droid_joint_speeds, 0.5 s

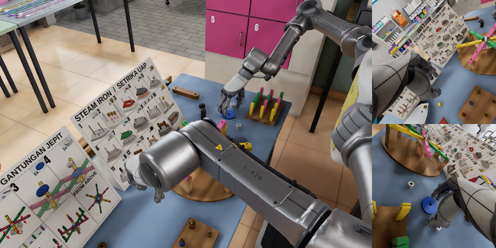R joints 71 66 -91 131 48 -33 37, 527 -102 27, 3 6 -100, 48 88 6, 63, tips 12 11 134, 26 90 135, 7 90 135, -11 43 71. L joints 110 120 -103 119 110 -55 -7, 483 533 244, 0 0 -100, -92 40 0, 32, tips 15 -27 134, 25 -75 135, 7 -75 135, -11 -44 71. Torso joints 626. Base. Camera 205 849 804, 38 -65 -66, -87 -48 -2

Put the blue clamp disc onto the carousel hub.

[-0.03, -0.01, 0.00, -0.01, -0.04, 0.00, 0.01, 0.39, 0.000, 0.000, 0.000, 0.000, 0.000, 0.000, 0.000, 0.000, 0.000, 0.000, 0.000, 0.000, 0.00, 0.00, 0.00, 0.00, 0.00, 0.00, 0.00, 0.69, 0.000, 0.000, 0.000, 0.000, 0.000, 0.000, 0.000, 0.000, 0.000, 0.000, 0.000, 0.000, 0.000, 0.000, 0.000, 0.000]
